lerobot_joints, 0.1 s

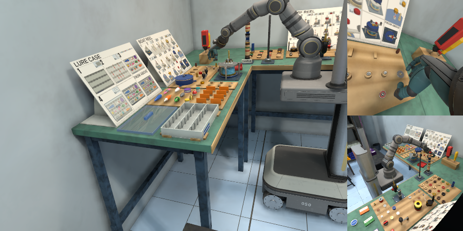R joints -6 30 -22 93 2 23 35, 600 -123 853, 14 16 -98, 74 -68 -1, 24, tips 14 15 91, 14 65 92, 5 37 62. Torso joints 428. Base. Camera 167 1428 1223, 40 -82 -42, -91 -39 -11
{"j1.pos": -5.6, "j2.pos": 29.7, "j3.pos": -22.5, "j4.pos": 92.6, "j5.pos": 2.2, "j6.pos": 22.5, "j7.pos": 34.5, "grip.pos": 29, "thumb_x.pos": 13.7, "thumb_y.pos": 14.6, "thumb_z.pos": 90.7, "index_x.pos": 13.7, "index_y.pos": 64.6, "index_z.pos": 91.8, "middle_x.pos": 5.4, "middle_y.pos": 37.0, "middle_z.pos": 62.1, "t1.pos": 427.7, "forward.pos": 0.0, "left.pos": 0.0, "turn_left.pos": 0.0}

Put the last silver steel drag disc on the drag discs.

{"j1.pos": -6.9, "j2.pos": 40.1, "j3.pos": -26.7, "j4.pos": 84.8, "j5.pos": 2.9, "j6.pos": 22.1, "j7.pos": 42.7, "grip.pos": 30, "thumb_x.pos": 13.7, "thumb_y.pos": 14.8, "thumb_z.pos": 90.7, "index_x.pos": 13.6, "index_y.pos": 64.3, "index_z.pos": 92.0, "middle_x.pos": 5.4, "middle_y.pos": 37.0, "middle_z.pos": 62.2, "t1.pos": 427.7, "forward.pos": 0.1, "left.pos": -0.2, "turn_left.pos": 0.0}
